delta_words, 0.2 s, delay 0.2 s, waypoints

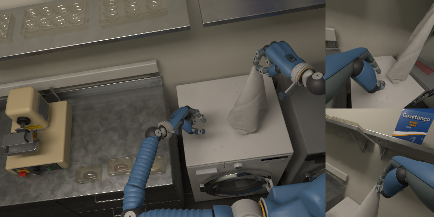R 240 1253 889, -38 84 39, -25 -50 83, 0, tips 27 61 196, 30 87 198, 11 72 102, -19 69 90. L -29 1624 798, 70 71 -6, -9 1 -100, 20, tips 26 -43 198, 28 -107 200, 11 -71 119, -18 -65 106. Camera 1847, -13 86 49, 99 14 0

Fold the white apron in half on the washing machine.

R up 1 near 1 tipaway 0t500503499i500498500m500500499r500500500 L up 1 near 1 tipaway 0 open 1t500501500i500500500m500500500r500500500
